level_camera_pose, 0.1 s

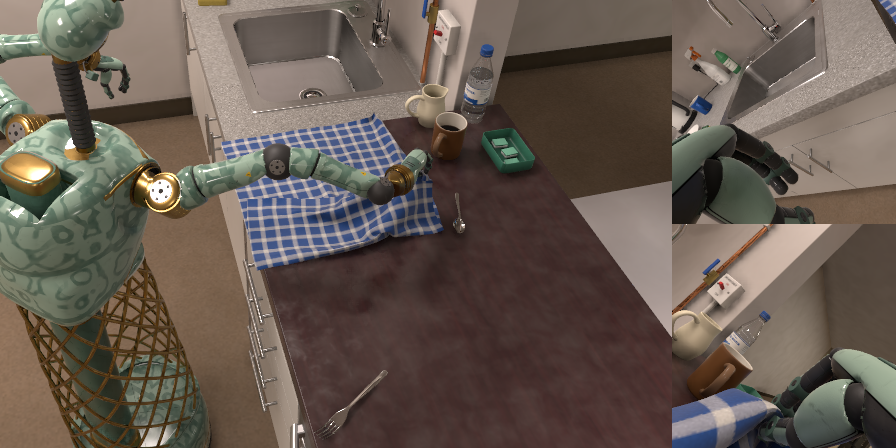R 248 1059 1202, 37 77 51, 51 -63 58, 0, tips 13 31 105, 18 42 105, 2 42 107. L -481 1070 1459, 0 100 0, -62 0 -78, 22, tips 13 -22 105, 18 -57 106, 4 -57 106. Camera 1173, 4 72 69, 100 -5 0
R562765551537577551551437558000t500500500i500500500m500500500 L380767615500600500438500422022t500500500i500500500m500500500

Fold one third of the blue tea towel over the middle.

R563772557537577552551436558000t506541475i497476486m503483489 Lm500501499
